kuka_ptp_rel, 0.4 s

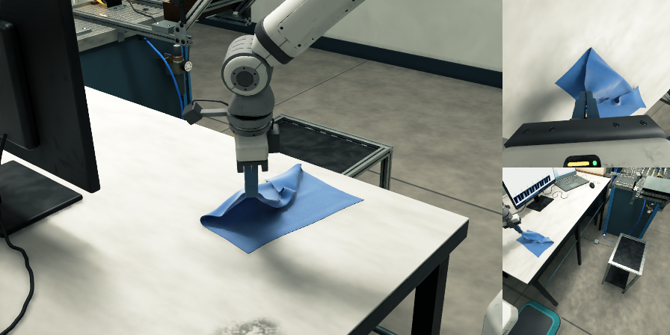R joints -25 29 103 -12 45 -11, 566 195 84, 12 -11 -99, 69 -71 16, 2. Torso joints 503. Camera -68 900 616, 59 -66 -46, -76 -65 -3

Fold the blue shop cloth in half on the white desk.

PTP_REL {A1 -2.52, A2 0.31, A3 1.48, A4 -3.63, A5 -0.90, A6 8.28}
GRIP(2.6)
